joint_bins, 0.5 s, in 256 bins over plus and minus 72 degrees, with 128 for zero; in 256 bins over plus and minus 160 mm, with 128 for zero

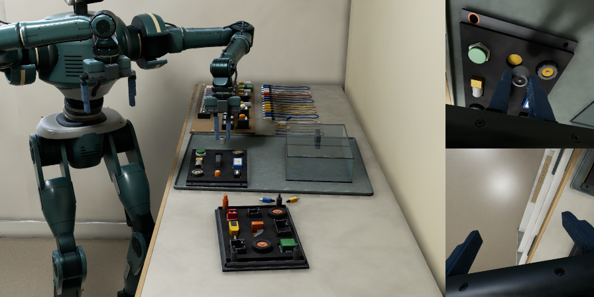R joints 111 22 -92 87 -71 97 -114, 465 -64 269, 0 0 -100, 0 100 0, 110. L joints 82 87 -92 131 79 -71 17, 352 325 78, 20 -10 -98, 46 89 0, 22. Torso joints 352. Base. Camera 1997 -538 772, -82 43 -37, 46 89 0

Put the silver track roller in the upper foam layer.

128 128 128 128 128 128 128 255 127 126 128 129 126 128 130 0 128 128 128 128
